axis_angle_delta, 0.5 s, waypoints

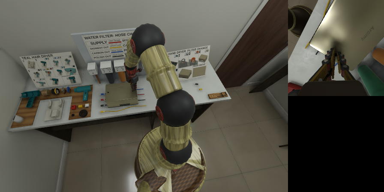R 590 -81 129, 0 0 -100, 97 25 0, 6. Head -32 59. Camera 39 156 993, 43 -27 -86, -52 -85 0

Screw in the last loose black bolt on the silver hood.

position: -0.1 -0.2 0.2; rotation: 0.00 0.00 -1.00 63.6; gripper: 0.0
